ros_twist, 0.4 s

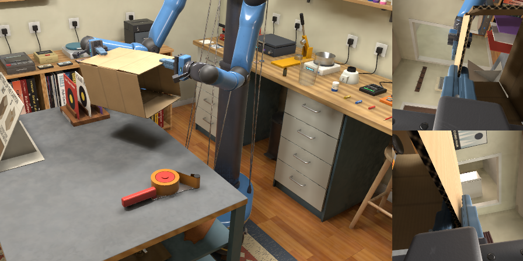R 616 -172 384, 31 95 4, 0 -4 100, 14. L 504 80 394, 11 -99 0, 1 0 -100, 2. Base. Camera 1603 1209 931, -67 -57 -48, -66 75 3

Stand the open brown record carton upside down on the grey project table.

right_twist: {linear: {x: 0.000, y: 0.000, z: 0.000}, angular: {x: 0.00, y: 0.00, z: 0.00}}
right_gripper: {position: 0.000}
left_twist: {linear: {x: -0.001, y: -0.001, z: 0.000}, angular: {x: 0.02, y: 0.01, z: 0.00}}
left_gripper: {position: 0.042}
cmd_vel: {linear: {x: 0.000, y: 0.000}, angular: {z: 0.000}}
